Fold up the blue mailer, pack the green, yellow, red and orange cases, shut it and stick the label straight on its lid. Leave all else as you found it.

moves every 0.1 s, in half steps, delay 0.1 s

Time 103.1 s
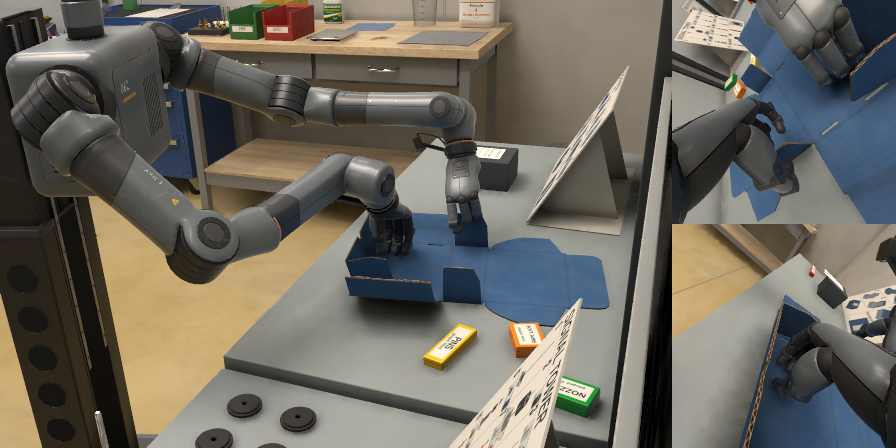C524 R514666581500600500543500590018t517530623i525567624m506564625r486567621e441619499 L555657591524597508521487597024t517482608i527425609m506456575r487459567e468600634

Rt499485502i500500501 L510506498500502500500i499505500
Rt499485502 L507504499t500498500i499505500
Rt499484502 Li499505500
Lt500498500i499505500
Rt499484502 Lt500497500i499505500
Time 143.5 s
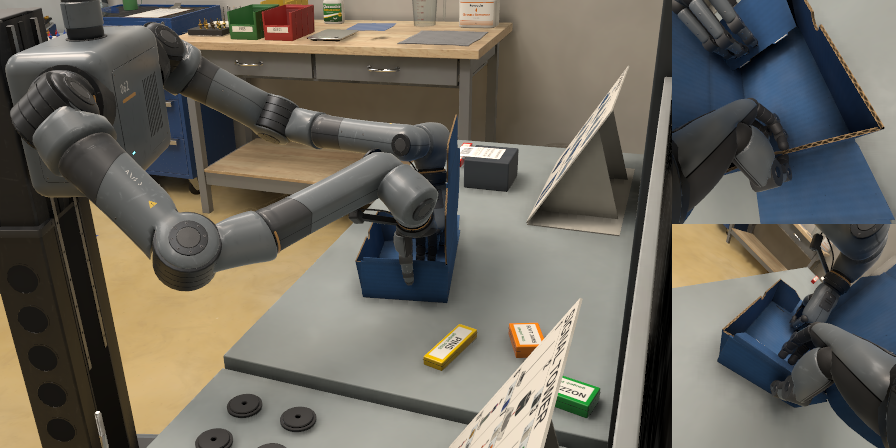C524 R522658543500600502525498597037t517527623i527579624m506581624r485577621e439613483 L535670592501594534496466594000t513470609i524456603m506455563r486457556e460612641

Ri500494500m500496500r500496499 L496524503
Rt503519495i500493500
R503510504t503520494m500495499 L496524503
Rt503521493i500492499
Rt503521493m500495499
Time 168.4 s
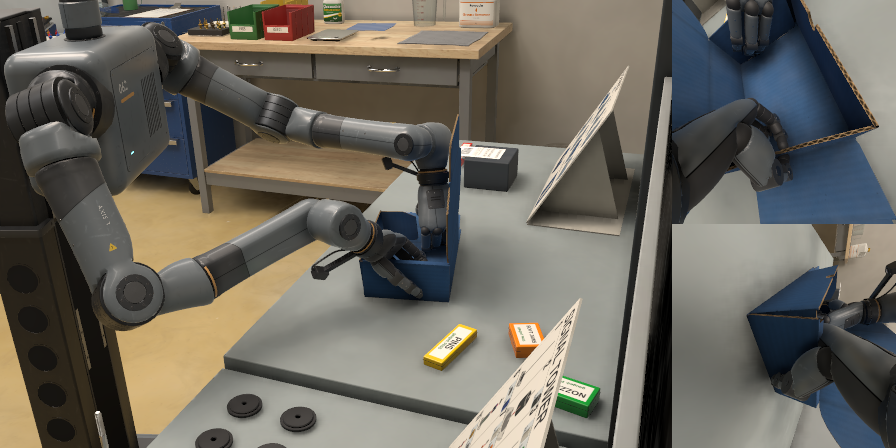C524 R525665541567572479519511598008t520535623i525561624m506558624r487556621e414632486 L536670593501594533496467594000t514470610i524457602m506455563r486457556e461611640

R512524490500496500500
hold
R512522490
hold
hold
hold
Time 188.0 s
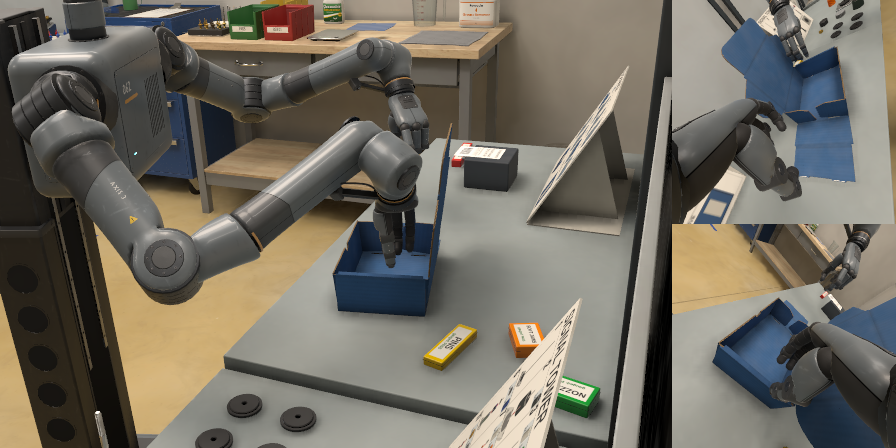C524 R513640532502600498515501599028t516524624i525569625m506569625r485569621e432616478 L528632620500600493472507596037t517490614i527418615m506456575r487460566e442608673

R491540556503546504500t501514496i499492498m500496498 L504572502476540499500
R493582541504544502500t500504499i500498500m500499500 L507570499476540499500
R495596529502536501500t501507498i500496499m500497500 L506570496477542498500
R495588520502526501500t500493502i500504501m500500501 L504570497479540497500
R497572512 L503566499484528497500
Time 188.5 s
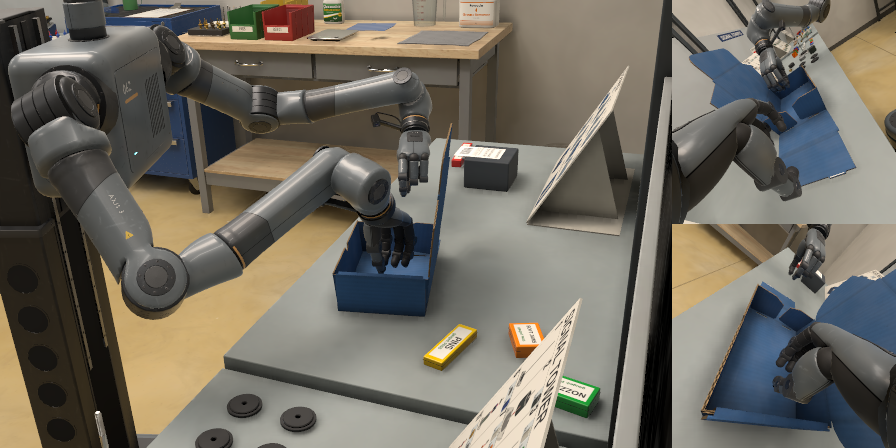C524 R511656545499600500550501586014t517534622i525563624m506565624r486567621e425626483 L528651619494596472510529595037t517490614i527418615m506456575r487460566e448612664

R497552505500504500500 L503556499489518499500
R497536501m500501500 L500544500
R498524499 L500532500
R498516499 L500522500501500498500
R498518499 L502516501
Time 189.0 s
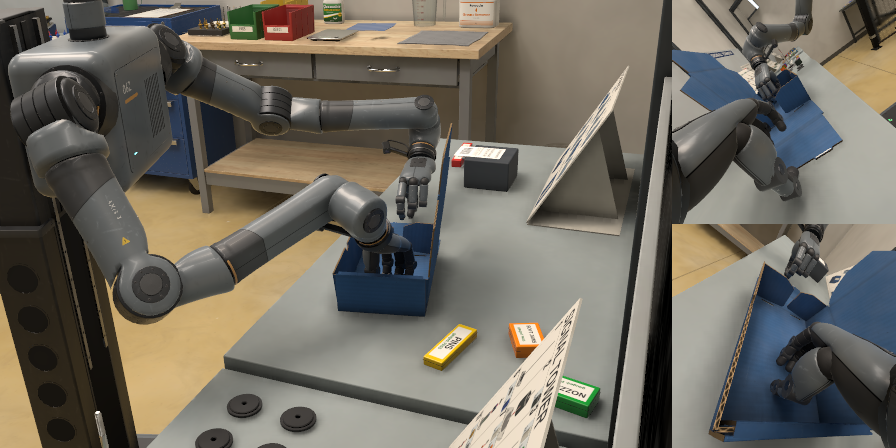C524 R510666546499600500554500584023t517527624i525566625m506566624r486567621e421629485 L528664618491594466521535591037t517490614i527418615m506456575r487460566e456610654

L502512501
R498520499 L504508500
L504504500
Rt500501500
hold
Lt500500499
hold
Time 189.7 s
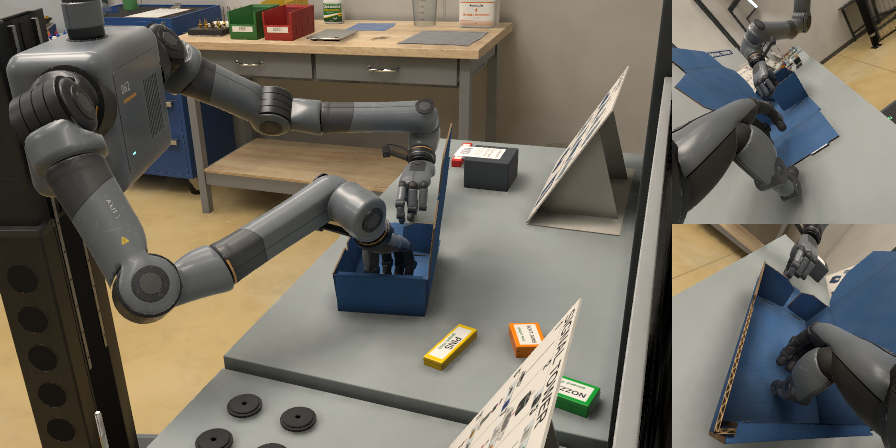C524 R510666546499600500554500584023t517527623i525566625m506567624r486567621e421629486 L529666619492594466521535591037t517490614i527418615m506456575r487460566e457610653

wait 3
Ri500501500 L503502499
hold
L504504500
Rt500502501
Ri500501501 Lt500500501
hold
hold
L503504499
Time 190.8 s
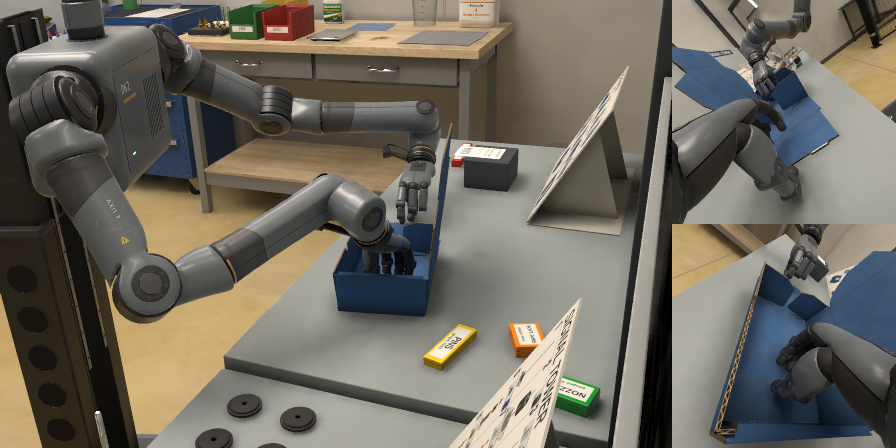C524 R510666546499600499554501584023t516527624i525567625m506567624r486567621e421629486 L529666619492594466521535591036t517490614i527418615m506456575r487460566e457610653

L503508499t500501500
Rt500501499i500500499
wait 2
Lt499502501
hold
Ri500501500
Rt501505499i500499500m500499500
Rt501509498i500496499m500497499 Lt499502501
Rt502512497i500494499
R501522498 L501506489t499503501
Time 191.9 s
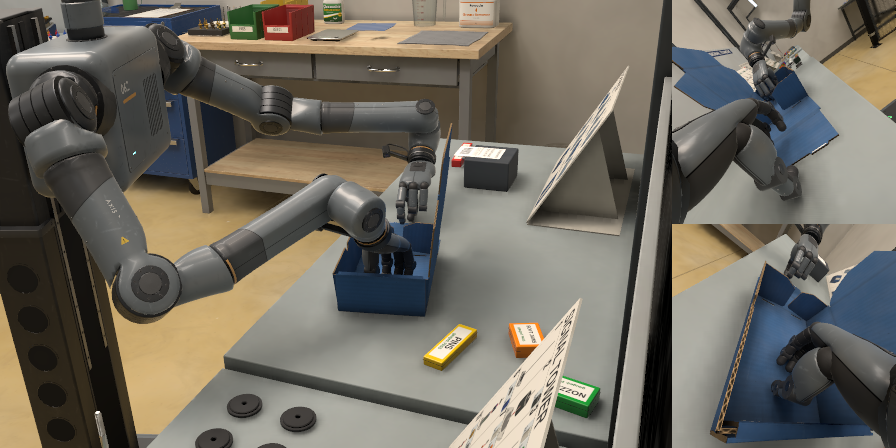C524 R510666546499600500554501584022t516527623i525567624m506566624r486567621e421629486 L529666619492594466521535591036t517489614i527418615m506456575r487460566e457610653

R502522501i500498500m500499500 L499506479
R502522501t501505499 L498506477
Rt500500501i500502501m500501501 L496508480
Rt500497501i500504501m500503501 L498508486
Rt500496502 Lt501499500
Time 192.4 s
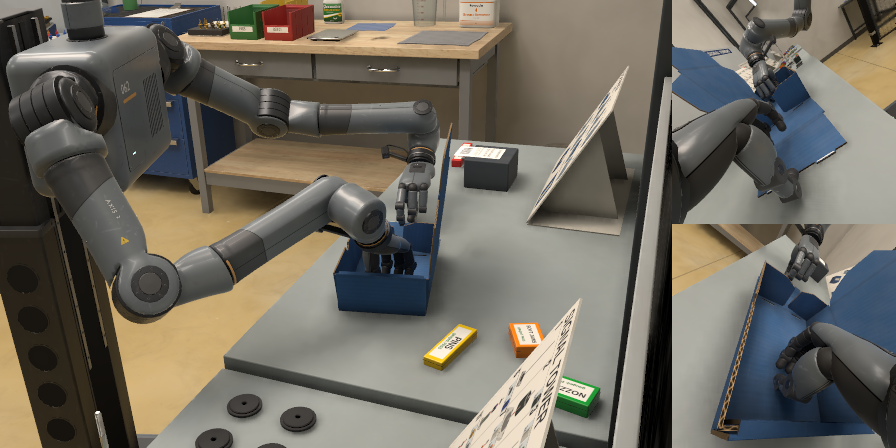C524 R510667546500600500554500584008t518536621i525560623m506562623r486567621e421629486 L528665615492594467521534592040t516493614i527418615m506456575r487460566e455612653

Rt499495502i500505502 L500504491t501497500
R499522497t499494502m500503501 L499496488
L499488488t501496499
Rt499494502 L499480488t502495498
R498522495 L498476486t502494498
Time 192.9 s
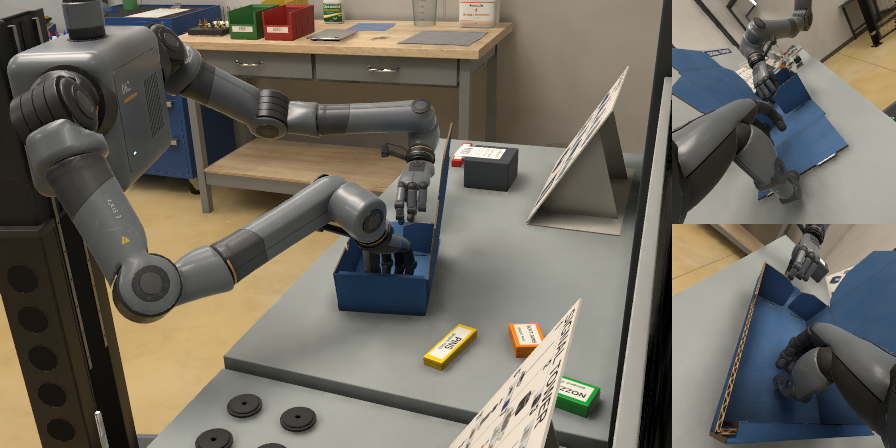C524 R511667547500600500554500584011t518535622i525560623m506564623r486567621e421629486 L528664615492594467521534592041t516494615i527418615m506456575r487460566e454612654

Ri500506502 L499476484t502493498
Rt500495501 L500478482
L500478482t501494498
L497478479
L496480476
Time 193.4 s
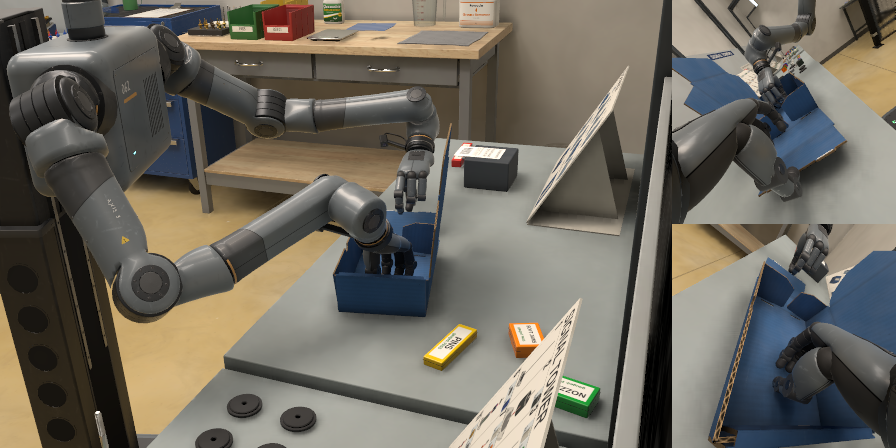C524 R511666546500600500554500584014t517532622i525561624m506565624r486567621e421629486 L527657613492594467521534592037t518491614i527418615m506456575r487460566e453612656

R497524496 L496484476
L497486474
L498486472
L497488474t500497500
L500488491t500498501
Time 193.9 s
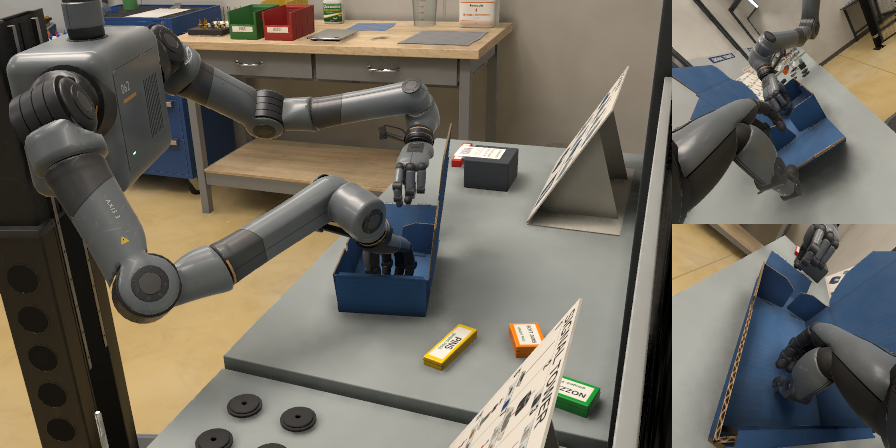C524 R510666546500600500554500584014t517532622i525561624m506565624r486567621e421629486 L526651608492594467521534591035t518489612i527418615m506456575r487460566e452613656

L506490514t499502501
L513512542t499503501
L517540557
R497522496 L515566552t500502500
L509576531t500501500
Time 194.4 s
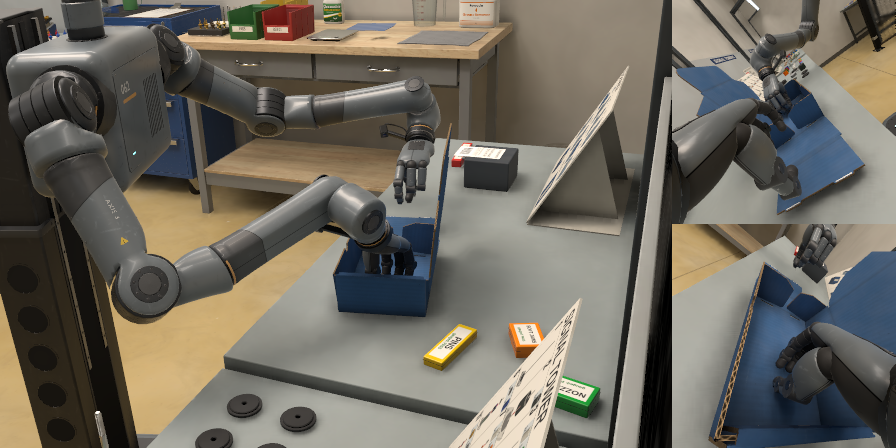C524 R510666546500600501554499584014t517532622i525561624m506565624r486567621e421629486 L528653614492594466521535591036t517489614i527418615m506456575r487460566e454611657

L504558506
L502532487
L495516473
L493508463e488512503
L497500470
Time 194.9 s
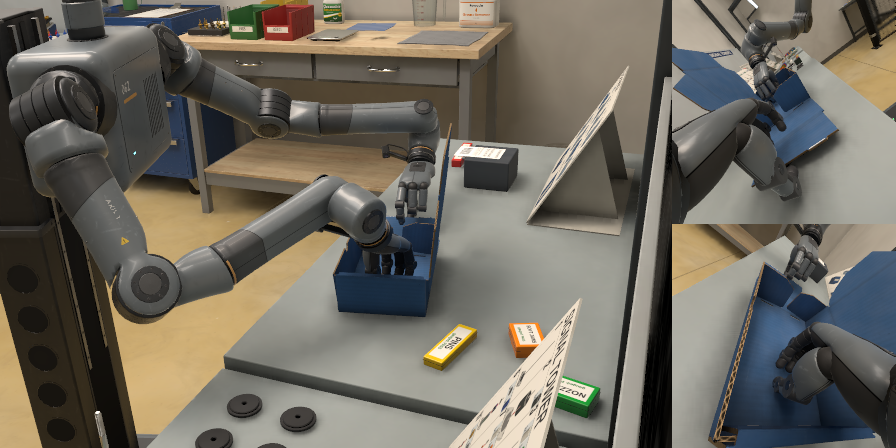C524 R510666546500600501554500584014t517532622i525561624m506565624r486567621e421629486 L528665615492594466522535591037t517490614i527418615m506456575r487460566e455612653

L500494482
L500482487
L499466488
L499452484
L498446477
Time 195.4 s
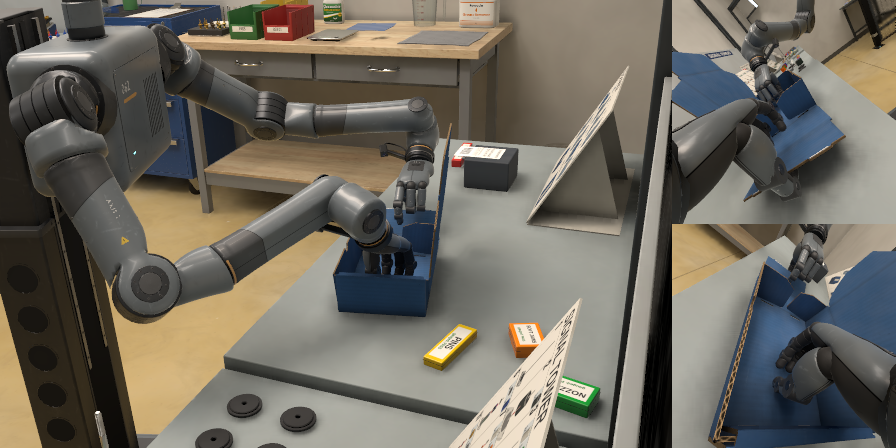C524 R511666546500600501554500584014t517532622i525561624m506565624r486567621e421629486 L527661610492594466521535591037t517490614i527418615m506456575r487460566e453613655

L496442467
L496438458
L492440447
L490446438
L489456430
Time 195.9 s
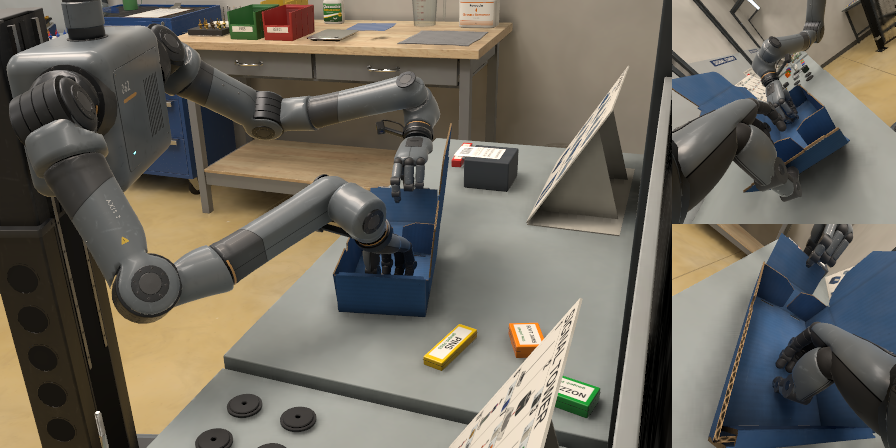C524 R511666546500600500554500584014t517532622i525561624m506565624r486567621e421629486 L524643598492594466521535591037t517491614i527418615m506456575r487460566e452614656

L488466428
L487480431
L488490437
L494498462t500499500
L501502494
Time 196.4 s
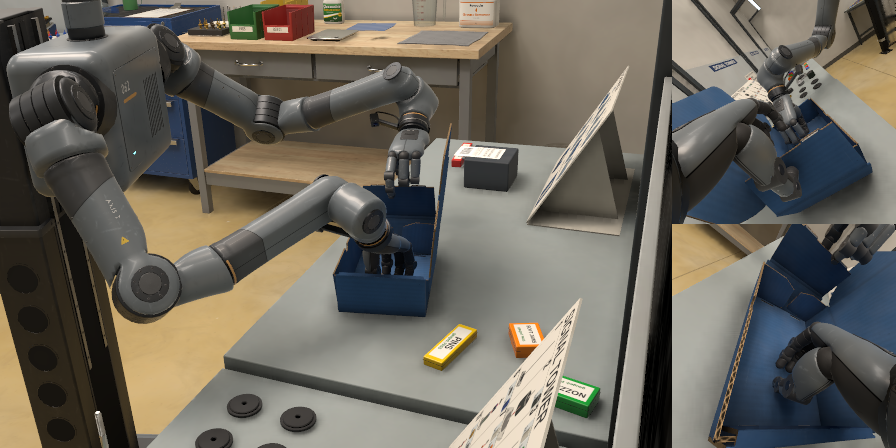C524 R510666546500600501554500584014t517532622i525561624m506565624r486567621e421629486 L520636582492594466521535591037t517490614i527418615m506456575r487460566e453615652

L512512539
L521520577
L523522591
L523520591
L520508574
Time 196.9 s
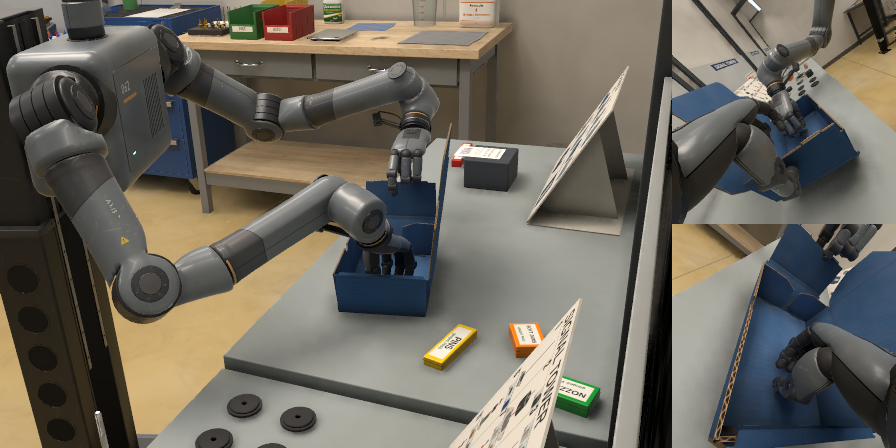C524 R511666546500600501554500584014t517532622i525561624m506565624r486567621e421629486 L523639593492594466521535591037t517490614i527418615m506456575r487460566e452614655

L517490557
L513458537e509474518
L509436522e511470519
L506454510
L504486502
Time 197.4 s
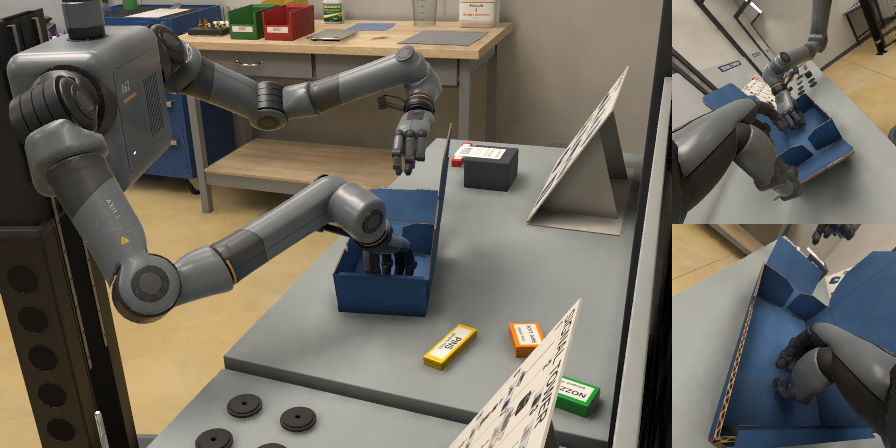C524 R511666546500600501554500584014t517532622i525561624m506565624r486567621e421629486 L526631608492594466521535591036t517490614i527418615m506456575r487460566e454608660

hold
hold
Li500499500
Lt500505503i501493502m500499505r500500501
Lt499519507i502479501m500488524r500498515
Lt499533503i503465496m500454539r499474541
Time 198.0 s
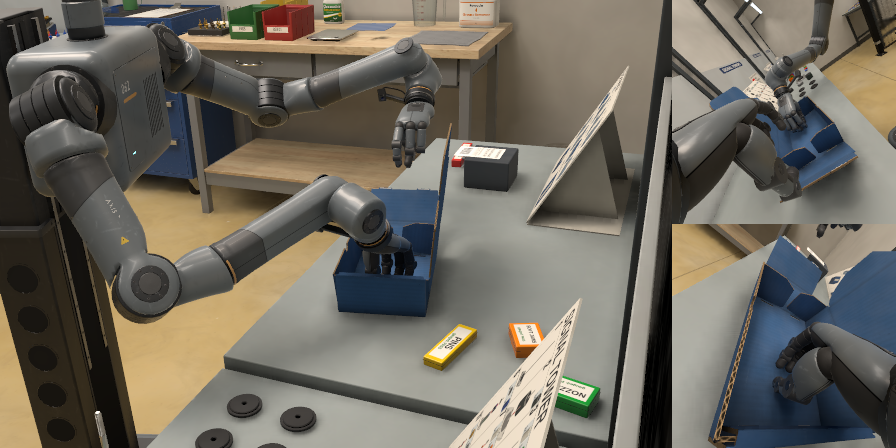C524 R510666546500600501554500584014t517532622i525561624m506565624r486567621e421629486 L526629608492594466521535591042t517493616i527413616m506456578r487460567e454607660

Lt500539491i504464491m500423528r495438545
Lt501529486i503476491m500426507r493414519
Li501487494m500455492
hold
Lr499490494
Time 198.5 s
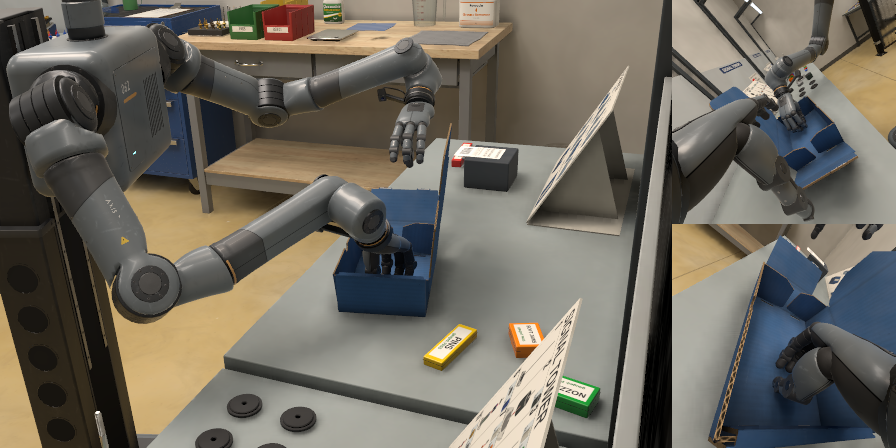C524 R510666546500600501554500584014t517532622i525561624m506565624r486567621e421629486 L526629608492594466521535591096t517530613i532372607m506371609r480375607e454607660

hold
hold
L506490521t500498501i500504503m500502502r500502503
L510476545500498500500t500494505i499509507m500508507r501508507
L511462565t500489509i499512510m500512510r501512510
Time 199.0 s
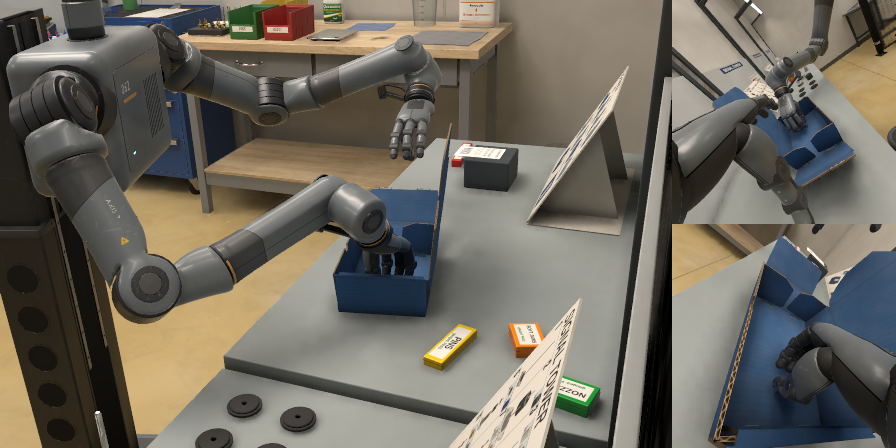C524 R510666546500600501554500584014t517532622i525561624m506565624r486567621e421629486 L527627611492594466521535591096t517536607i532372608m506370609r480370605e454607661

L512454577502498501500t500489508i499512509m500512509r501512509
L515456574501498503500t500489506i499512508m500512508r501512508
L519472558499498502500t500491504i499513507m500512507r501512507e510460516
L515526529500496500500i499512506m500512505r501512505e501480516
L510578507t500496502i499511504m500512503r501511503
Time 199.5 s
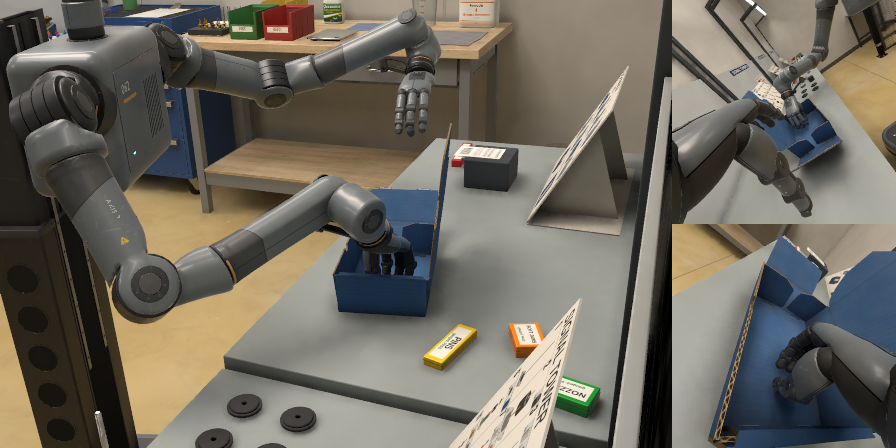C524 R510666546500600501554500584014t517532622i525561624m506565624r486567621e421629486 L530618629493594465519535592096t517520619i529391622m506389623r482390619e456598666

L505604498t500495502i499509502m500511501r501510501
L505604498500498500500t500494503i499509501m500511501r501511501
L503596499t500493503i499511500m500512500r501513500
L503584499t500490503i499511500m500512500r501513500
L503564499t500490502i499510500m500510500r501510500
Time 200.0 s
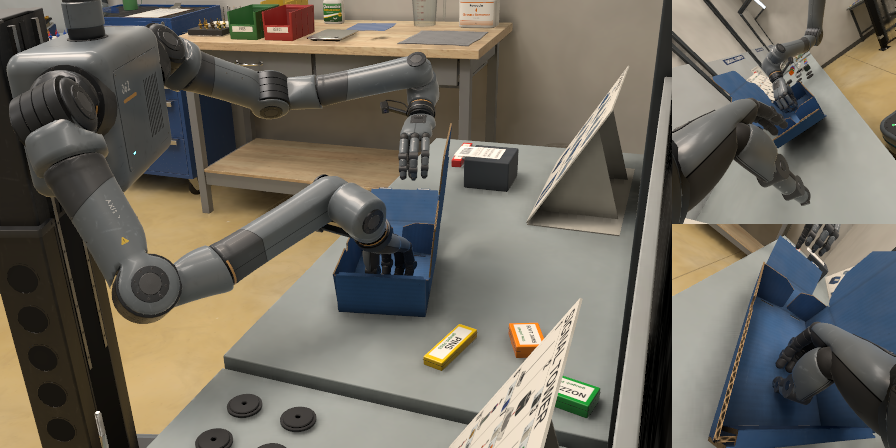C524 R510666546500600501554500584014t517532622i525561624m506565624r486567621e421629486 L531644629493593465518536592087t517512622i528408625m506408625r483409621e455603663

L503546499t500492501i500504500m500505500
L503526499t499490500i500503500m500503500
L503510499502498501500t499490500i500502500
Lt500490500
L502500501500500500500t500501500i500502500m500501500
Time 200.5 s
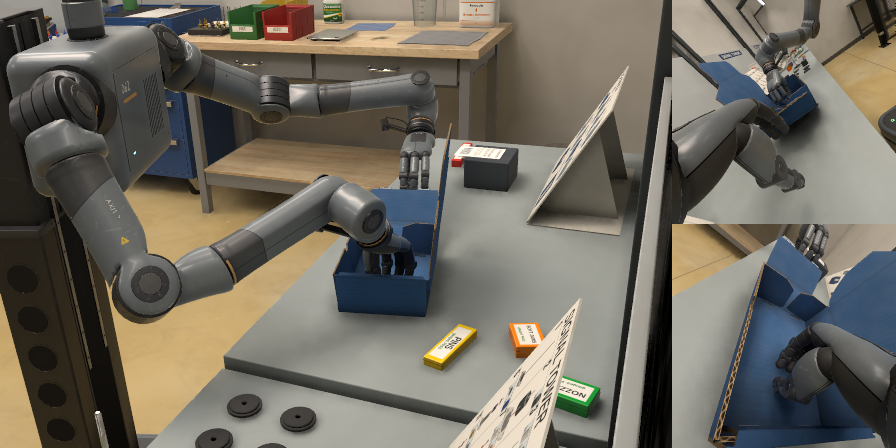C524 R510666546500600501554500584014t517532622i525561624m506565624r486567621e421629486 L531652629493594466517535592063t517495624i527416625m506416625r484416621e456605660

Lt500496500i500505500m500503500
Lt500497500i500500499m500501500
Lt500497500i500499500
L503502493t500501500m500499500
L498494463t500499499m500499500
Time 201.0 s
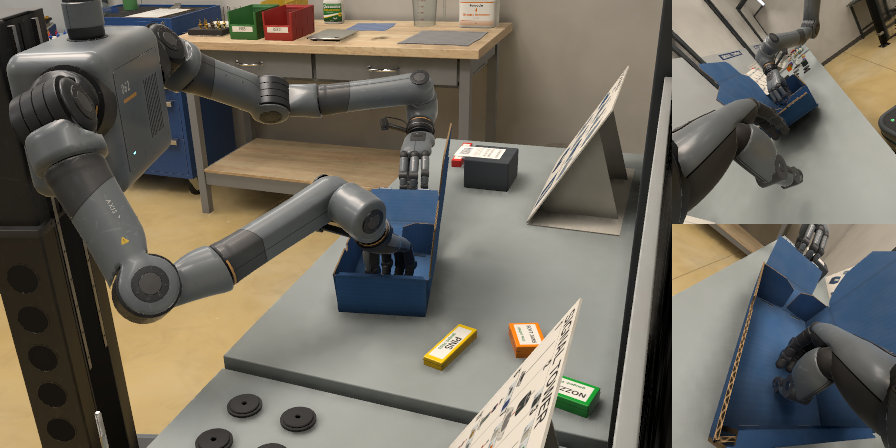C524 R510666546500600501554500584014t517532622i525561624m506565624r486567621e421629486 L531652628494594465517535592058t517492624i527417625m506417625r484416621e455606661

L491484431
L489476426t500498500e483516507
L489470435
L489468435
L487468429m500499500
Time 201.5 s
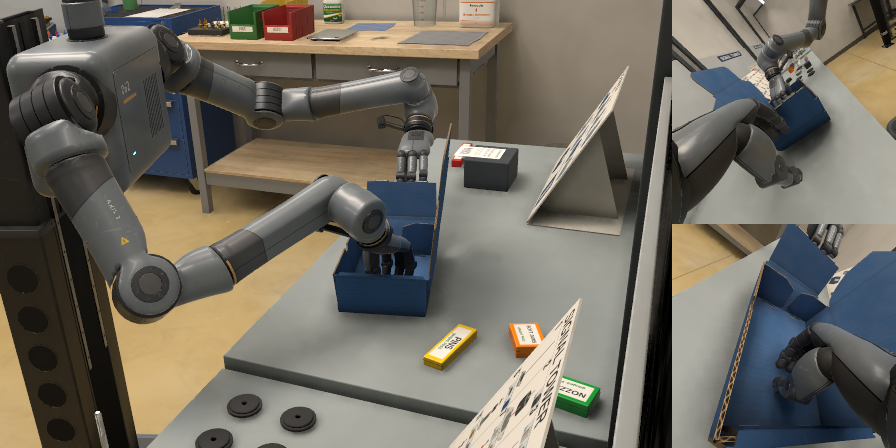C524 R511666546500600501554500584014t517532622i525561624m506565624r486567621e421629486 L527646612494594466517535592057t517490624i527417625m506417625r484416621e452609662

L487474429502500501500
L489482435
L489486435
L489490435500500500500
L491506440504500500500
